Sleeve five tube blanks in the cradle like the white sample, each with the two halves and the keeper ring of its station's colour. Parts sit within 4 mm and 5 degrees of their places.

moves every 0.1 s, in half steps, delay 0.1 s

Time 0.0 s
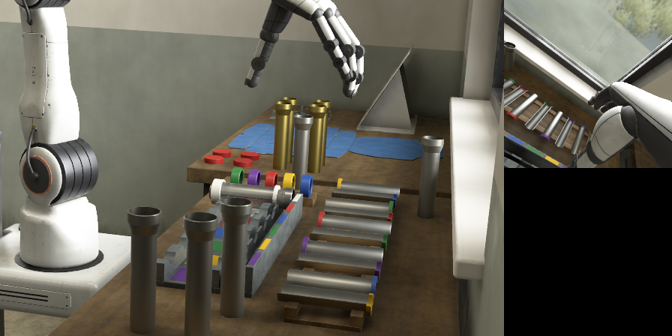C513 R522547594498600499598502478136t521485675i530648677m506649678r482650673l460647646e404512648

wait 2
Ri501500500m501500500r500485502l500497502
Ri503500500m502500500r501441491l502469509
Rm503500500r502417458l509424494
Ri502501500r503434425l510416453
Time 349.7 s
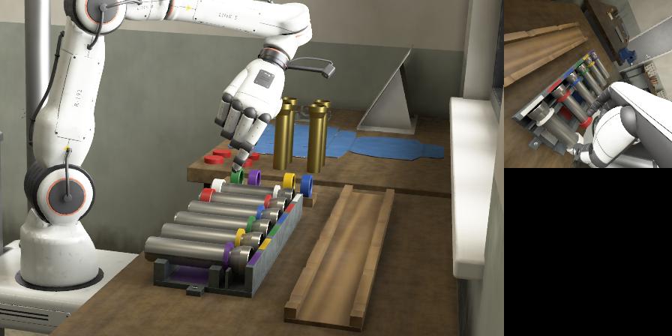C513 R503596673469592523479517404045t521521676i521612678m509562605r486557594l470556584e431523651

R566496549510500498500
R568494548510500498500
R567494546512502497500
R564494548512502497500
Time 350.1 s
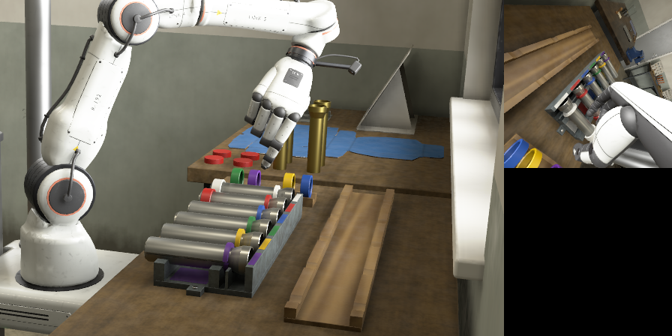C513 R518596684470591529479523405045t521521676i521612678m509562605r486557594l470556584e446529658

R563496550511500495500
R560502554511500495500
R555508552509500496500
R545526545
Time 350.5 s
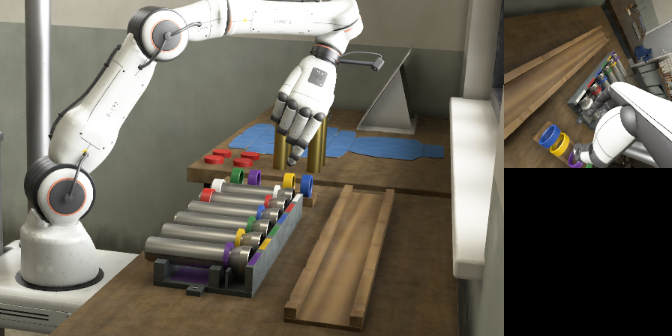C513 R531596696471590534479529406045t521521676i521612678m509562605r486557594l470556584e459537665

R535542537504500498500
R521548526
R507544515
R499534507
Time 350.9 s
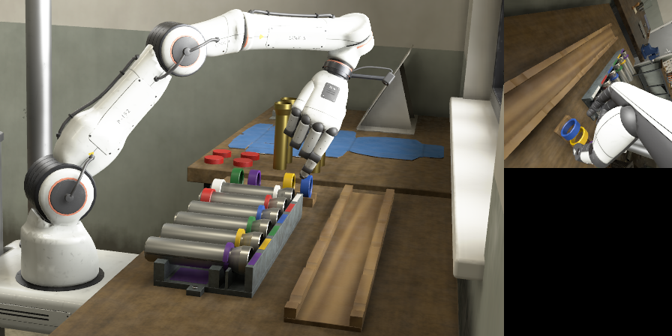C513 R537607702471589535479529407045t521521676i521612678m509562605r486557594l470556584e465543668

R499522503
R498510501
hold
hold
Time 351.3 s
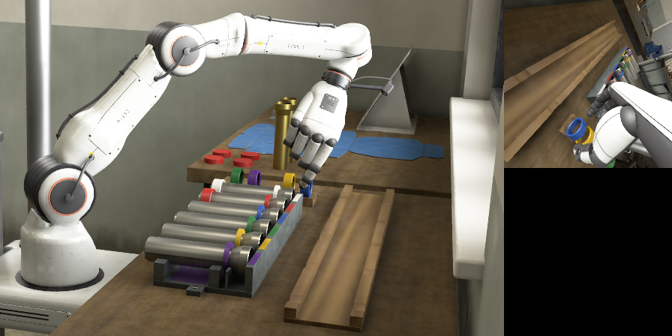C513 R537610703471589535479530407045t521521676i521612678m509562605r486557594l470556584e464542668

hold
R499498498
R499500498
R497504499
R496508500
R496508502
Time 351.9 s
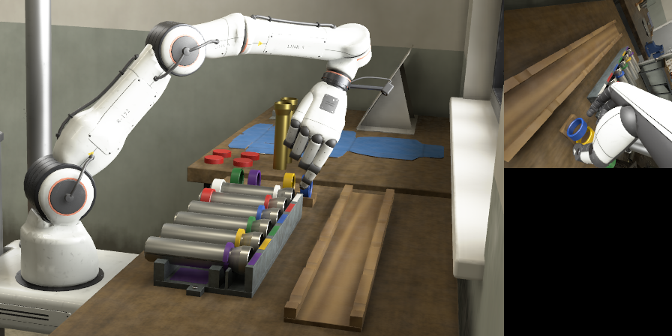C513 R537611703472589535479530407045t521521676i521612678m509562605r486557594l470556584e464542668

R496508502
R496510502
R498510501
R497508499
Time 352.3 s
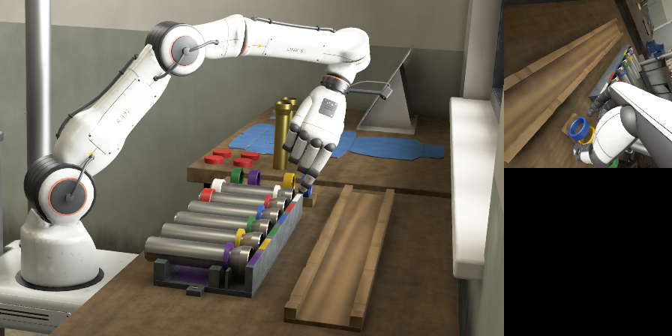C513 R536613703472589535480530407045t521521676i521612678m509562605r486557594l470556584e464542669

R497508499
R497508499
R498510501
R498510501
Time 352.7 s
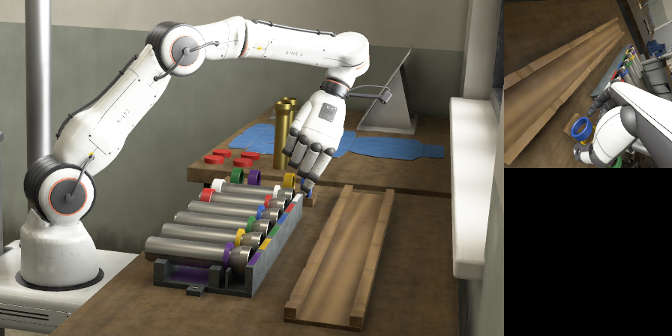C513 R536616704472589535480530407045t521521676i521612678m509562605r486557594l470556584e464543669

R498506501
R497504499
hold
hold
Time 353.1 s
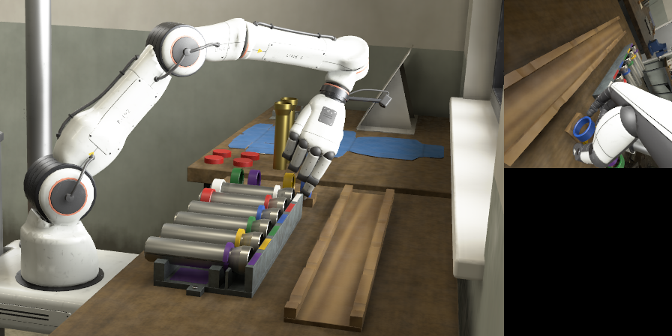C513 R536618704472589535480530407045t521521676i521612678m509562605r486557594l470556584e464543669

hold
R497496497t500506500i500495500
R494494496
Rt500506500i500495500
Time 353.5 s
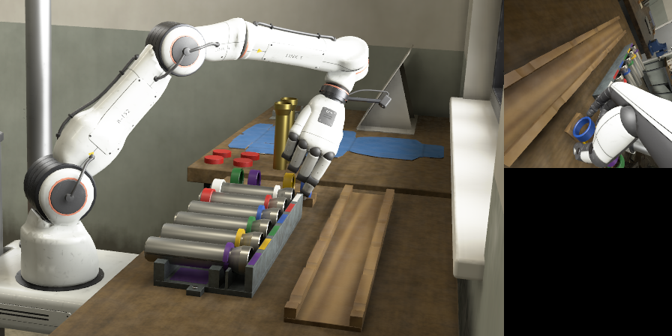C513 R536617704472589535479530407039t521525676i521608678m509562605r486557594l470556584e464542669

Rt500504500i500495500
Rt500504500i500495500
Rt500504500i500495500
Rt500499500i500495500
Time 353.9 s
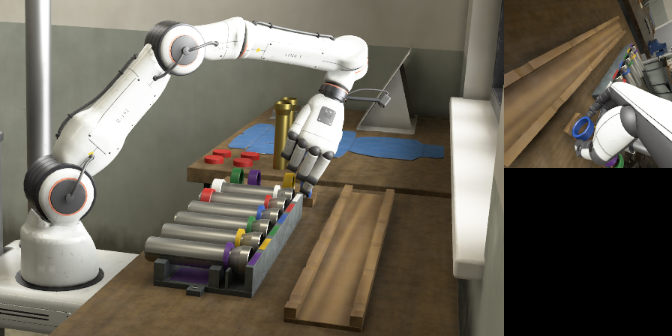C513 R536617704472589535480530407032t521529677i521603678m509562605r486557594l470556584e464542668

Ri500495500
Rt500501500i500499500
Rt500506499i500495499m500500499r500500499l500500499
Rt501511499i501491498m500500495r500500496l501500496
Rt501513498i501487497l501501496
Rm500500495r500500496l501501496
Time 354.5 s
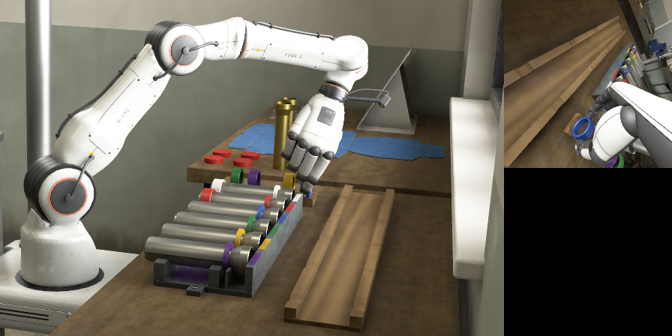C513 R536617704472589535479530407030t521530676i522600678m509562602r486557591l470556582e464542668

Rt501513498m500500496r500500496l501501496
R497496499m500500496r500501496
R497486497m500500496r500501496l500501497
R496476495m500500496r500501496l500501497
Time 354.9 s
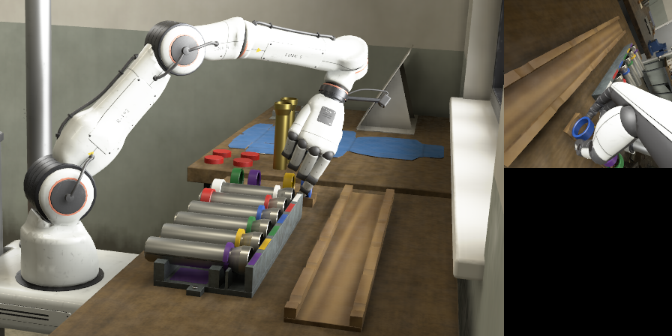C513 R536617704472589535479530407030t521530677i521599678m509562597r486557586l470557577e464542668

R496462495m500500496r500501496l500501497
R497450493m500500496r500501497l500501497
R494438492
R487432486m500501497r499502498l500501498
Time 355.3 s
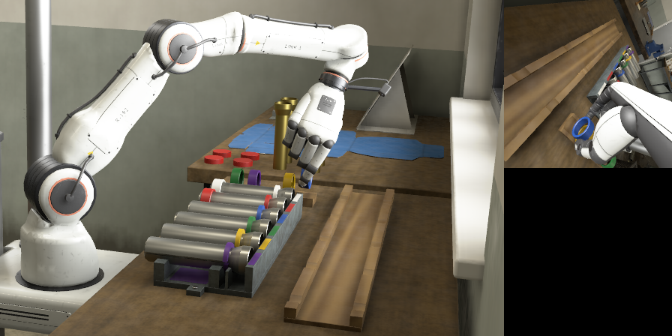C513 R535608702472589535480530407030t521530677i521599678m509562591r486558581l470559573e463541668

R470444472
R452462454498500501500
R440482446496500502500t500513498m500501500r500502499
R433496445
